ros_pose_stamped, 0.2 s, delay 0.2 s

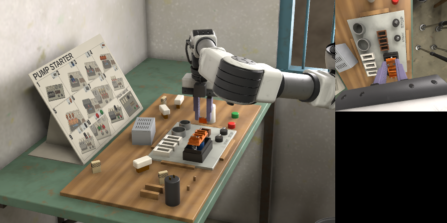R 636 22 123, 0 -1 -100, -97 -24 0, 23. Camera -35 1311 791, 48 -78 -41, -86 -51 -3
pose: {position: {x: 0.6355, y: 0.0216, z: 0.1230}, orientation: {x: 0.788, y: -0.615, z: 0.004, w: 0.005}}
gripper: {position: 0.0228}

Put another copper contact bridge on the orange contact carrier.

pose: {position: {x: 0.6306, y: 0.0640, z: 0.1094}, orientation: {x: 0.762, y: -0.648, z: 0.001, w: 0.003}}
gripper: {position: 0.0138}
